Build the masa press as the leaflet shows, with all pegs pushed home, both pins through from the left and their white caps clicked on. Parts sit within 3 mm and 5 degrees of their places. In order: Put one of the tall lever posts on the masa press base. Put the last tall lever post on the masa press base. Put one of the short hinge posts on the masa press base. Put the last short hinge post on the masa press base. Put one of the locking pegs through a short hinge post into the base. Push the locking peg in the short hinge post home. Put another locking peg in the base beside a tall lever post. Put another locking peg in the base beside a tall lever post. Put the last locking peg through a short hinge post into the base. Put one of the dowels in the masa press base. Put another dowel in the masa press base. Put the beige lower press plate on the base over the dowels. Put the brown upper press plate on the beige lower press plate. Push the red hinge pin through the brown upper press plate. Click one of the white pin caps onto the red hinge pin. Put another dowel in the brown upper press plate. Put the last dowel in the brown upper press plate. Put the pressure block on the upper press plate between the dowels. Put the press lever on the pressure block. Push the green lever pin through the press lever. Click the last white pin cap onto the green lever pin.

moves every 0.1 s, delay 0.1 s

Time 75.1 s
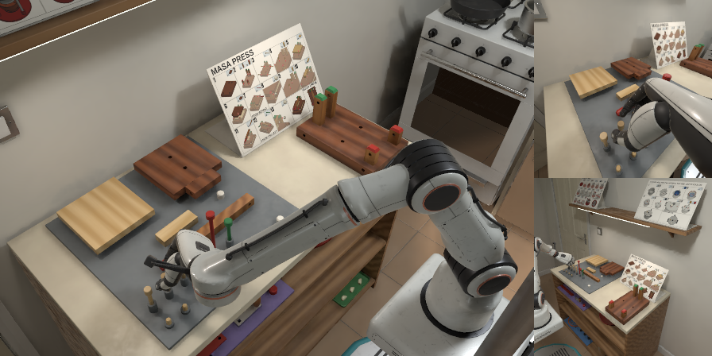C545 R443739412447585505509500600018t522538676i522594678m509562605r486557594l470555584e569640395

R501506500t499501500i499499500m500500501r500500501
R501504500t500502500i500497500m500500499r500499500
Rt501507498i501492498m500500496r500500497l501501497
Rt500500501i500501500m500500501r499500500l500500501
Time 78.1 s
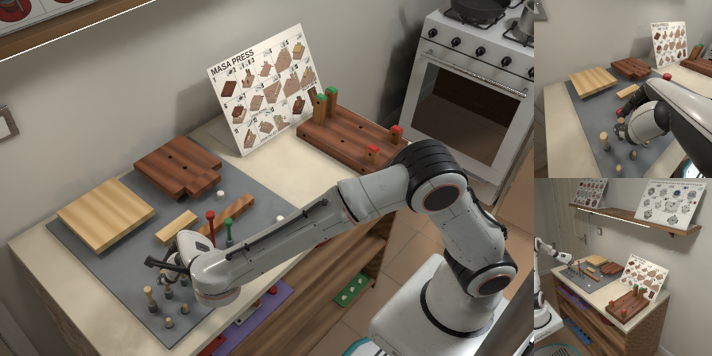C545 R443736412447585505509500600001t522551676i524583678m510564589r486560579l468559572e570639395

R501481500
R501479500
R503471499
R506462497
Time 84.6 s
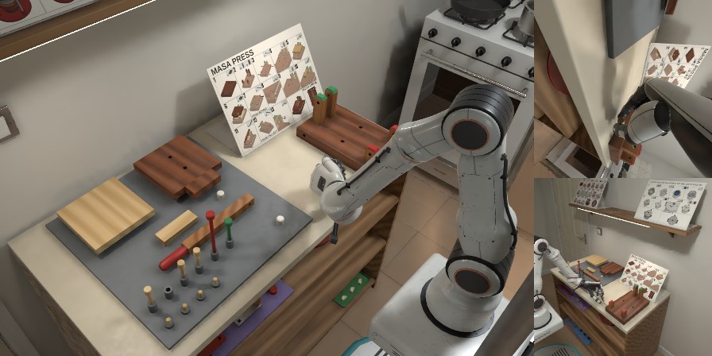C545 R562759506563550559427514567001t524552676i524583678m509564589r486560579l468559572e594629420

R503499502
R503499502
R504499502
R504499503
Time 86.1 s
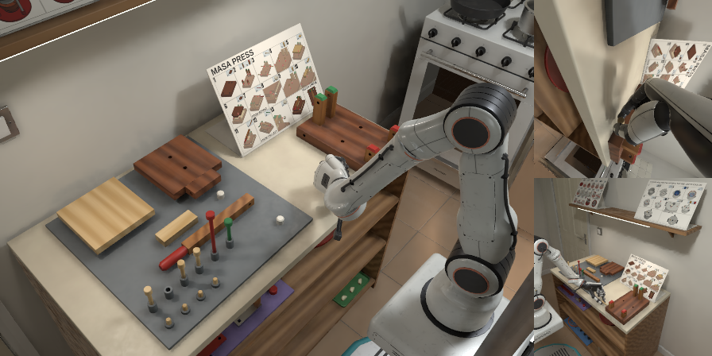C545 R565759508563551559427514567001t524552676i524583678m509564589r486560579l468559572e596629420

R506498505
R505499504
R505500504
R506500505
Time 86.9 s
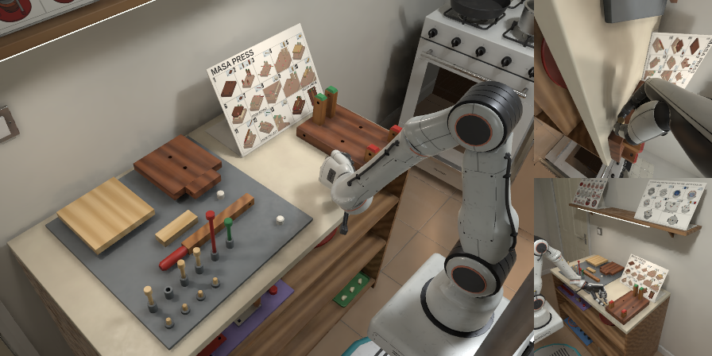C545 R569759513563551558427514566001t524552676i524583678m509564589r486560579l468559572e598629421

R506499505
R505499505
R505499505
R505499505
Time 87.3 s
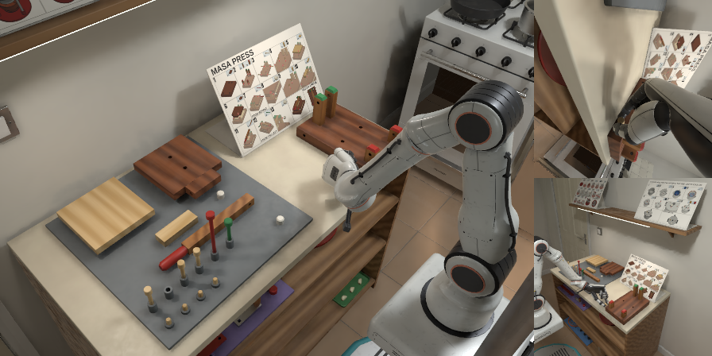C545 R572758515563551559427514567001t524552676i524583678m509564589r486560579l468559572e598629422

R505499505
R505500504
R504500503
R503499502
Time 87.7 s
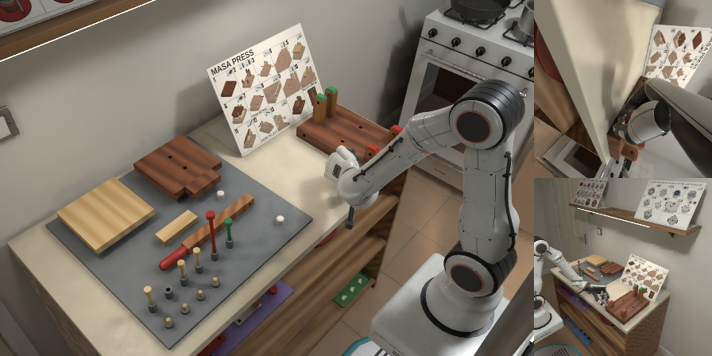C545 R574759517563551559427514567001t524552676i524583678m509564589r486560579l468559572e599629423

hold
hold
hold
Rt501512496i501488496
Rt499500500i500499500
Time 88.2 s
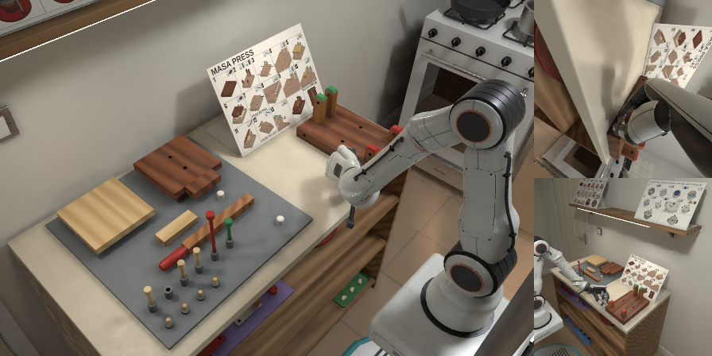C545 R574758518563551559427514567001t524552676i524583678m509564589r486560579l468559572e599629423

Rt500499500i500501500
Rt500498500i500501500
Rt500498500i500501500
Rt500497500i500502500
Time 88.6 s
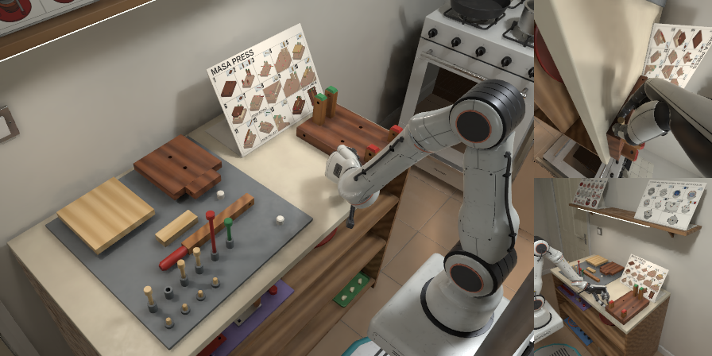C545 R574758518563551559427514567004t525550676i524586678m510564589r486560579l468559572e599629423

Rt499492500i499505499m500497504r500500504l501498505
Rt497491500i498505499m500499505r500498505
Rt496491500i498503500m499498510r500497510l501497508
Rt495493501i499500501m499501507l501499505
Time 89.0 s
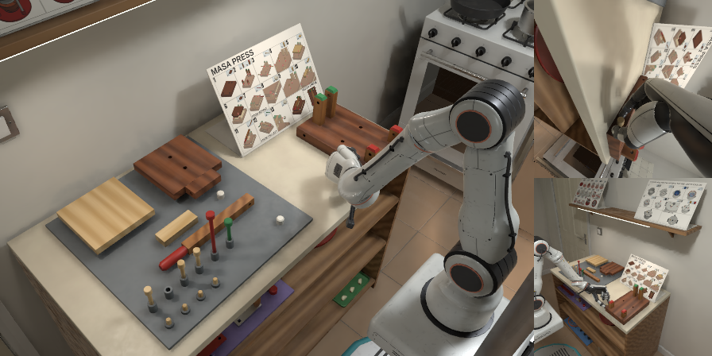C545 R574758518563551559427514567012t524543676i522591678m509562595r486558586l469557578e599629423

R500499498m500500504r500500505l500500504
R496499495t496496501m500500503r500500503l501500502
R492499491t497498500m500500503r500500503l500500502
R489499488t500502500m500500503l501500502
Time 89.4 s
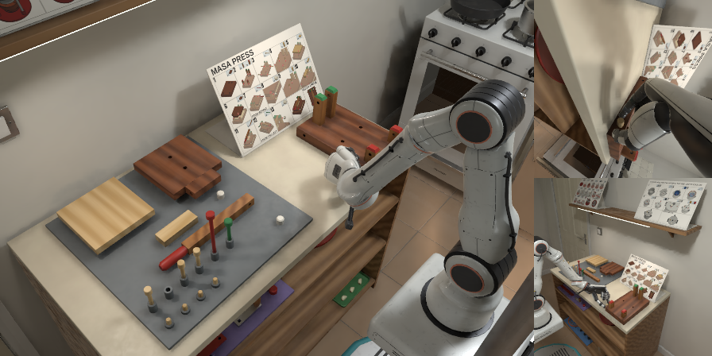C545 R572758516563551559427514567016t519539677i522591679m509562601r486557592l470556582e598629422

R491499490t502504500m500500503r500500502l500500502
R496499495m500500503
Rm500500503l500499501
hold
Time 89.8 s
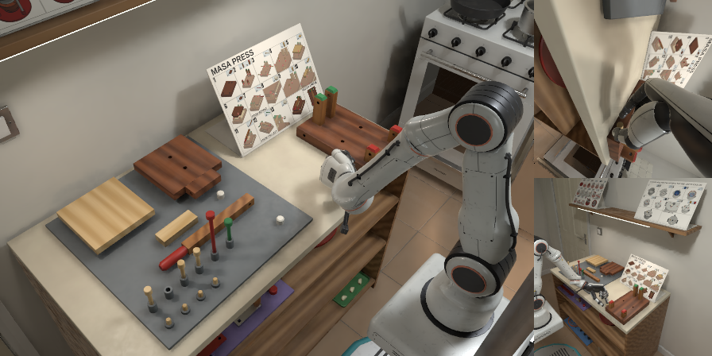C545 R569758513563551559427514567012t521542677i522590679m509562605r486557594l469555584e598629421

hold
Rt500505500i500493500
hold
Rt500505500i501493500
Rt500505500i501493500
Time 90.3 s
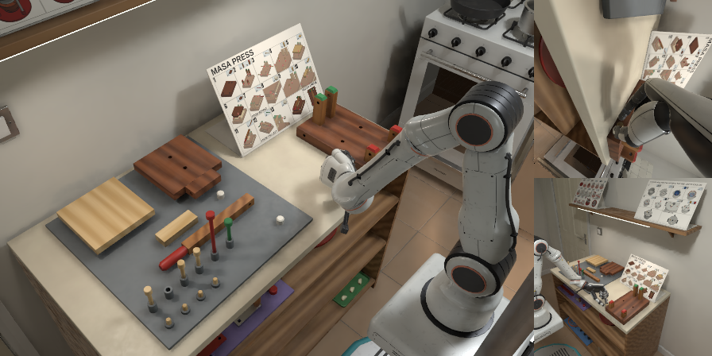C545 R569758513563551559427514567004t521547677i522583679m509562605r486557594l469555585e598629421

Rt500505500i501493500
Rt500505500i501492500
Rt500505500
Rt500505500
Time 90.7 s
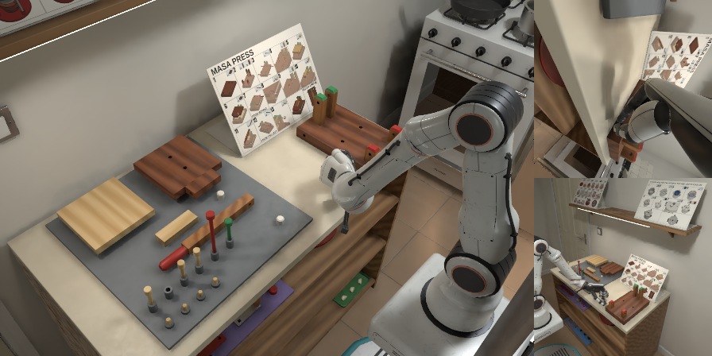C545 R569758513563551559427514567000t522553677i523575679m509562605r486557594l469555585e598629421

Rt500505500
R502500501t500501499i500498499
R503500502t500506498i501493498m500500499r500500499l501500499
R503499502t501512496i502487496m500500495r500500496l501501497
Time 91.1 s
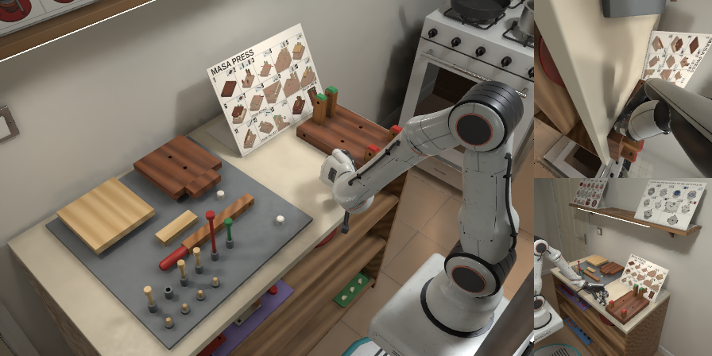C545 R570758514563551559427514567000t522556677i523574678m509562605r486557594l470555584e598629421

R503499502t501519494i503481493l501501496
R503500503t502519493i504481492m500500495r500500496l501501496
R504500503t502516494i503484494m500500496r500500496l501501496
R504500503t502519493i503482492m500500496r500500496l500501497
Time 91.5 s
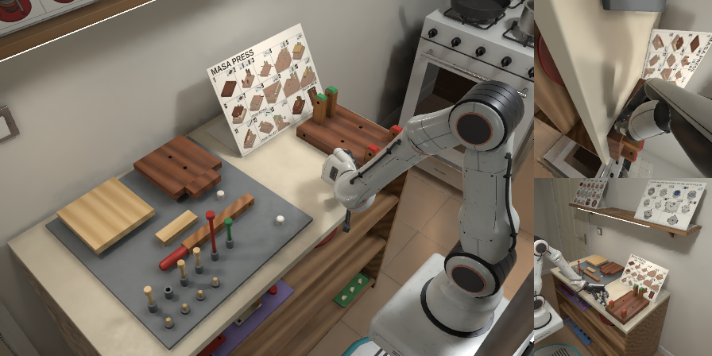C545 R571758515563551559427514567000t522558676i526573678m509562599r486557588l471557579e598629422

R503500503m500500496r500501496l500501497
R502500502m500500496r500501496l500501497
R503500503i502482493m500500496r500501496l500501497
R504500503m500500496r499501496l500501497
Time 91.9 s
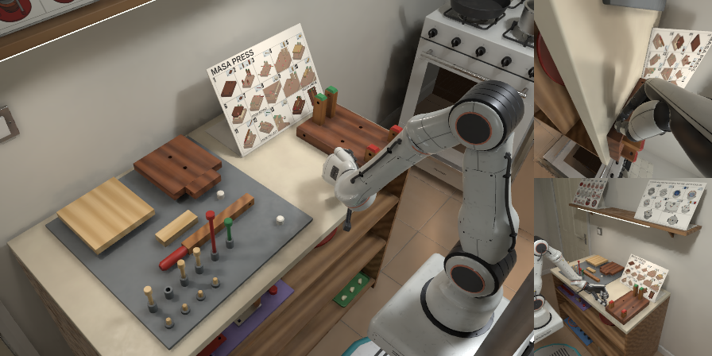C545 R571758515563551559426514566000t522558676i524573678m509562593r486558583l470558575e598629422

R504499503500500500500m500501496r499501497
Rr499502498l500501498
Rm500502498r500502498l500501499
Rm500501499
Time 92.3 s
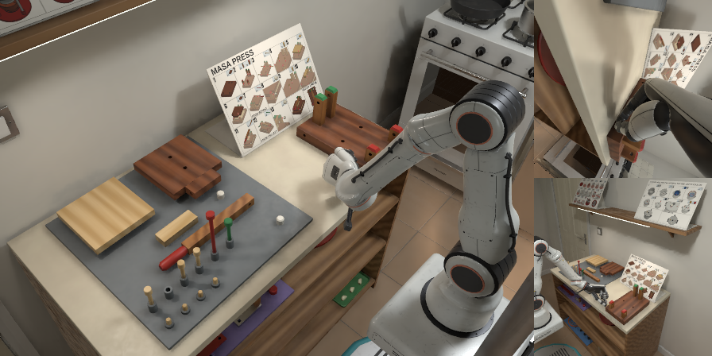C545 R572758515563551559426514566000t521558676i524572678m509564589r486560580l469560572e599629422

Rr500501499
R502499501t502514495i503486494m500500501r499500500l501499501
R500499500t501499499i500504500m500500503r500499502l500500503
R497498497t500481501i498520500m500499510r500497509l502496507
R493497493t500480501i497525500r500497512l501497510
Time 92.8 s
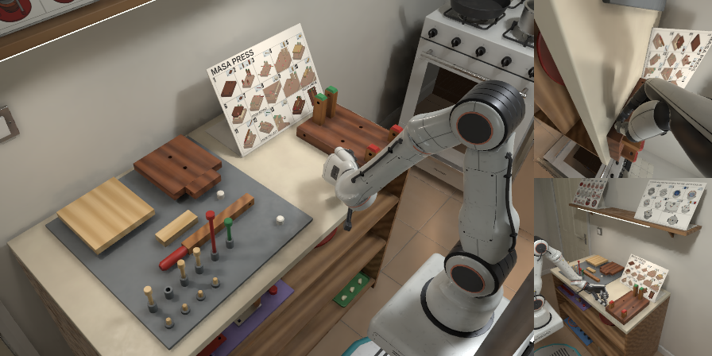C545 R571758515563551559426514566000t522554676i524578678m509563593r486559583l469558576e598629422

R491496490t500480501m499498511
R490494491m499499507r500500506l500499505
R489492492r500500502
R489491493m500500502l500500501
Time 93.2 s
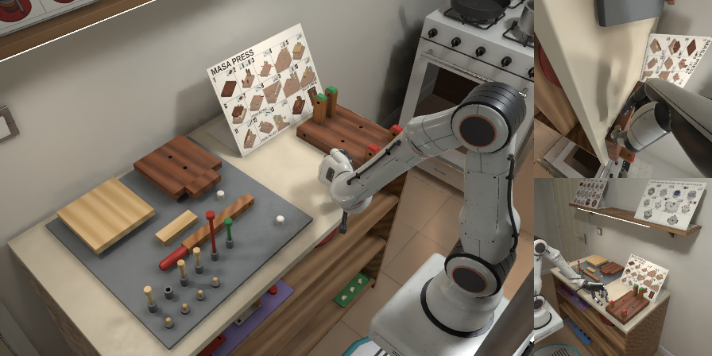C545 R567756511563551559426514566025t522534677i522599678m509562604r486557594l470555584e599628419

R491492494
R494494496
R497497497
hold
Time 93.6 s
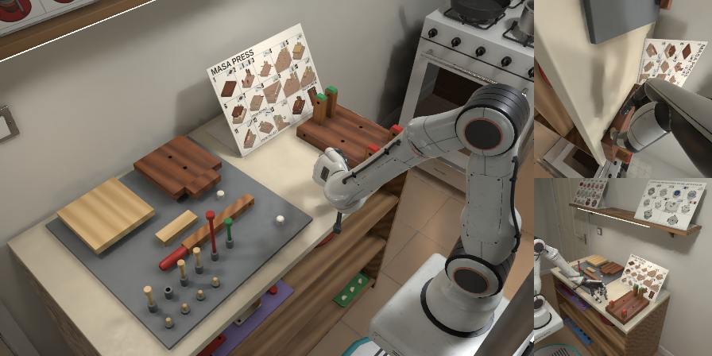C545 R563753509563551559426514566025t522534677i521599678m509562605r486557594l470556585e599628417

R500499500
hold
hold
R503501501t500506500i500495500
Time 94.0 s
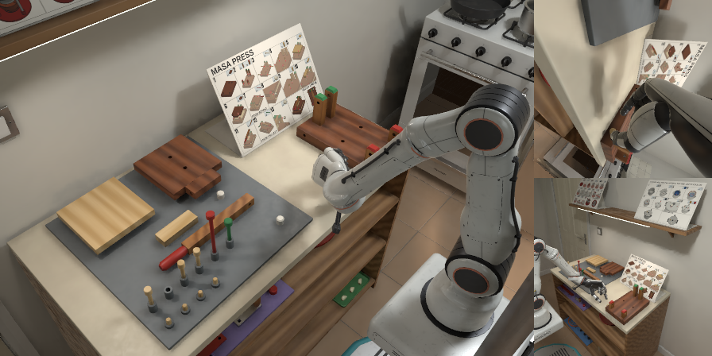C545 R563753509563551559427514566025t522534677i521599678m509562605r486557594l470556585e599628417

R505503503
R508505505t500506500i500495500
R509505507t500502499i500497499
R510505508t500508498i500491498m500500498r500500498l501500498
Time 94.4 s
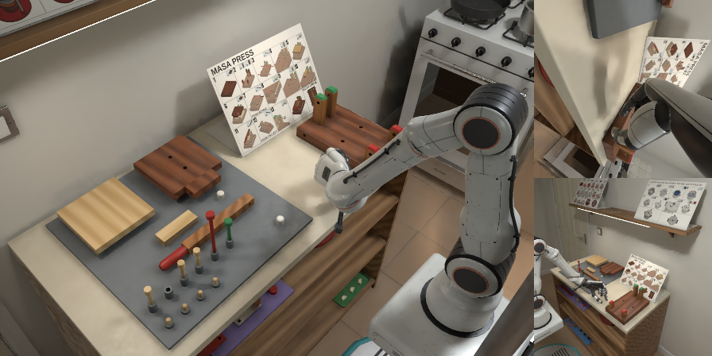C545 R566755511563551559427514566016t522540677i522594678m509561605r486557594l470556585e599628419

R511505508t500502500i500498500m500501500r501500500l501500500
R511505508t500506499i500494499m500500498r500500498l500500498
R512504509t499497501i499503501m500500502r500500501l500500501
R511502509
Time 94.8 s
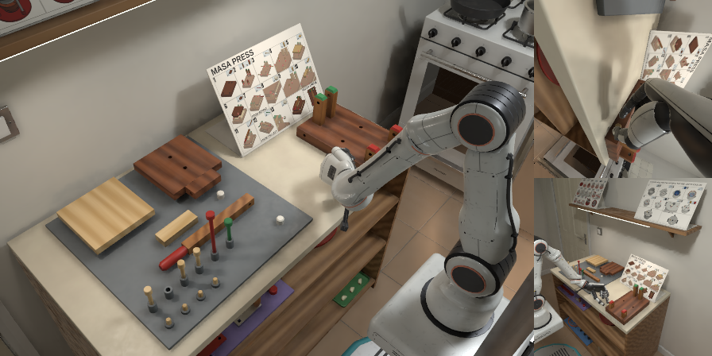C545 R570757515563551559427514566009t522545676i522589677m509561604r486557592l470556583e599629421

R510501509
R507501507t500498500
R505500505
hold
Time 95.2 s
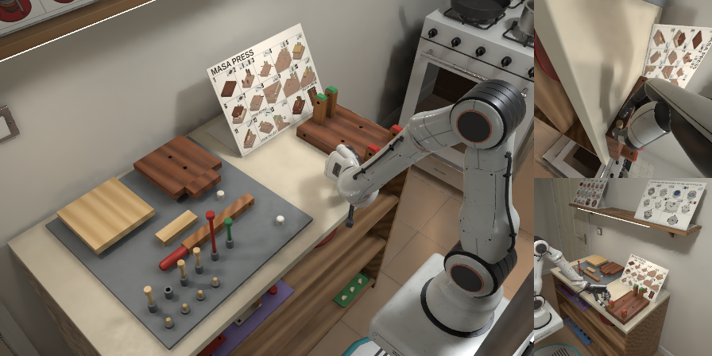C545 R573758518563551559427514566014t522541676i521593678m509561606r486557594l470556584e599629423

R502499501
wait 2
Rt499504501i501495500
hold
Rt499504500i500494500
Rt499507499i500495500
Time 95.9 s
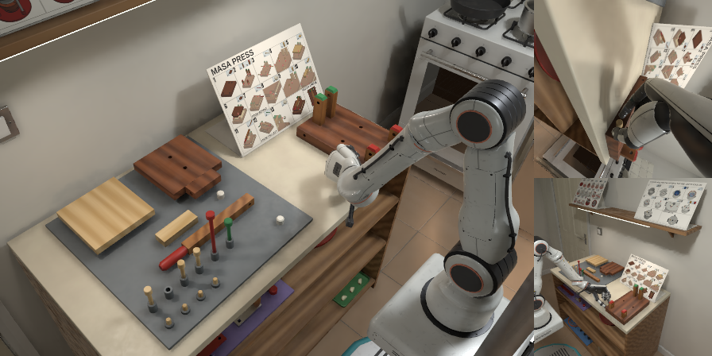C545 R573758518563551559427514567010t522543677i522588678m509561606r486557594l470556584e599629423

Ri500495500
Ri501494500
Rt498500500i500498500
Rt499509497i501491497m500500498r500500498l500500499
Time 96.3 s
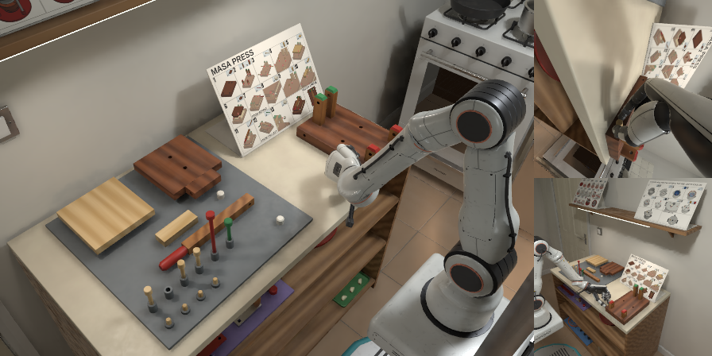C545 R574758518563551559427514567004t523547677i522584679m509562606r486557594l470556584e599629423

Rt500519494i503482493m500499495r500500496l500500496
Rt501526491i504477490r500500496l501501496
Ri504478491m500500495r500500496l501501496
Ri504478491m500500495r500500496l501501496
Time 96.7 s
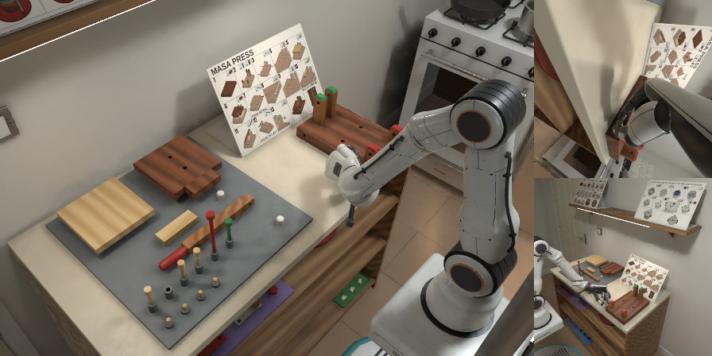C545 R574758518563551559427514567001t523548676i523581678m509561601r486557590l470556581e599629423

Rr500501496
Rm500500496r500501496l500501497
Rm500500496r500501496l500501497
hold
